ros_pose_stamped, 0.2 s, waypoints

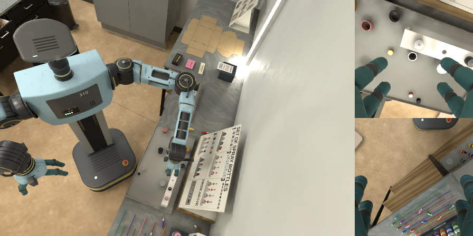R 358 -202 399, 0 0 -100, 0 100 0, 112, tips 19 -66 131, 19 66 131, -19 66 131, -19 -66 131. L 484 279 135, -2 0 -100, 85 -53 -2, 65, tips 19 41 131, 19 -40 131, -19 -40 131, -19 40 131. Base. Camera 711 15 1198, -37 35 -86, 51 85 13
right_pose: {position: {x: 0.3578, y: -0.2021, z: 0.3985}, orientation: {x: 0.001, y: -1.000, z: 0.001, w: 0.001}}
right_gripper: {position: 0.1117}
right_thumb: {thumb_x: 0.0186, thumb_y: -0.0658, thumb_z: 0.1312}
right_index: {index_x: 0.0186, index_y: 0.0657, index_z: 0.1312}
right_middle: {middle_x: -0.0186, middle_y: 0.0657, middle_z: 0.1312}
right_ring: {ring_x: -0.0186, ring_y: -0.0657, ring_z: 0.1312}
left_pose: {position: {x: 0.4837, y: 0.2791, z: 0.1345}, orientation: {x: -0.875, y: -0.485, z: 0.006, w: 0.006}}
left_gripper: {position: 0.0647}
left_thumb: {thumb_x: 0.0189, thumb_y: 0.0406, thumb_z: 0.1311}
left_index: {index_x: 0.0186, index_y: -0.0403, index_z: 0.1308}
left_middle: {middle_x: -0.0186, middle_y: -0.0400, middle_z: 0.1311}
left_ring: {ring_x: -0.0186, ring_y: 0.0401, ring_z: 0.1311}
base: {forward: 0.0000, left: 0.0000, turn_left: 0.000}

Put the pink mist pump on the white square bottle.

right_pose: {position: {x: 0.3578, y: -0.2023, z: 0.3986}, orientation: {x: 0.001, y: -1.000, z: 0.000, w: 0.000}}
left_pose: {position: {x: 0.5392, y: 0.2212, z: 0.1308}, orientation: {x: -0.862, y: -0.508, z: -0.001, w: 0.002}}
left_gripper: {position: 0.0653}
left_thumb: {thumb_x: 0.0189, thumb_y: 0.0408, thumb_z: 0.1311}
left_index: {index_x: 0.0186, index_y: -0.0404, index_z: 0.1307}
left_middle: {middle_x: -0.0186, middle_y: -0.0399, middle_z: 0.1316}
left_ring: {ring_x: -0.0186, ring_y: 0.0400, ring_z: 0.1315}
